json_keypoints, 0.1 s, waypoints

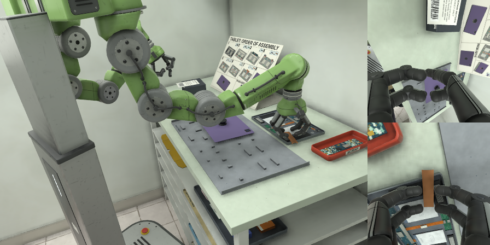R 516 -453 16, 2 2 -100, -76 65 0, 20, tips 18 -18 130, 18 18 130, -18 18 130, -18 -18 130. L 470 131 179, 35 -34 -87, 75 -45 48, 0, tips 0 0 147, 18 -11 108, -18 -11 108, -18 11 109. Base. Camera -306 -848 540, 58 68 -45, 72 -68 -12
{"right": {"points": [513.1, -455.2, 136.2, 530.7, -466.1, 16.3, 500.4, -440.0, 16.1], "thumb": [18.4, -18.0, 130.4], "index": [18.4, 18.1, 130.2], "middle": [-18.4, 17.8, 130.4], "ring": [-18.4, -17.9, 130.4]}, "left": {"points": [428.7, 172.2, 283.7, 477.8, 126.4, 183.7, 462.7, 135.5, 174.1], "thumb": [-0.1, -0.3, 147.1], "index": [18.4, -11.1, 108.5], "middle": [-18.4, -11.0, 108.2], "ring": [-18.4, 11.0, 108.6]}, "base": [0.0, 0.0, 0.000]}

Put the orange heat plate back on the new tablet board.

{"right": {"points": [513.9, -454.7, 130.2, 530.9, -466.1, 10.2, 500.2, -440.1, 10.2], "thumb": [18.4, -18.0, 130.1], "index": [18.4, 17.7, 130.4], "middle": [-18.4, 17.8, 130.3], "ring": [-18.4, -17.9, 130.3]}, "left": {"points": [428.5, 172.8, 283.4, 478.0, 126.6, 183.8, 463.0, 135.7, 174.1], "thumb": [-0.2, -0.3, 147.1], "index": [18.4, -11.5, 108.4], "middle": [-18.4, -10.8, 107.9], "ring": [-18.4, 11.1, 108.8]}, "base": [0.1, 0.0, 0.000]}
